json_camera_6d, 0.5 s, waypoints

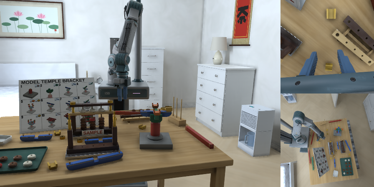R -103 27 1349, -1 98 20, 50 -16 85, 44. Base. Camera 1217, 1 -98 -20
{"arm": {"position": [-0.103, 0.027, 1.349], "rotation": [-0.865, -0.106, 0.490, 0.501, -0.165, 0.850], "gripper": 0.044}, "base": [0.000, 0.000, 0.000]}

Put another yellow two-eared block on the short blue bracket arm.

{"arm": {"position": [-0.168, 0.128, 1.431], "rotation": [-0.823, -0.125, 0.554, 0.568, -0.157, 0.808], "gripper": 0.044}, "base": [0.000, 0.000, 0.000]}
